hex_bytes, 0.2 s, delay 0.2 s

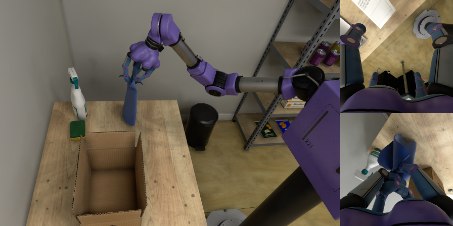R -74 674 808, -39 92 -7, 19 0 -98, 0, tips 0 23 143, 9 -1 177, 0 -25 101, -15 1 181. L 351 642 -31, 0 100 0, -21 0 98, 195, tips 0 110 179, 110 0 179, 0 -110 179, -110 0 179. Camera 940, 10 73 68, 99 -13 0

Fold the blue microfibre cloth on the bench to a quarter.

9687D38527D887D773FF98007FE7FF800800800800800800800800800800800800800800800000800800800800800800800800800800800800
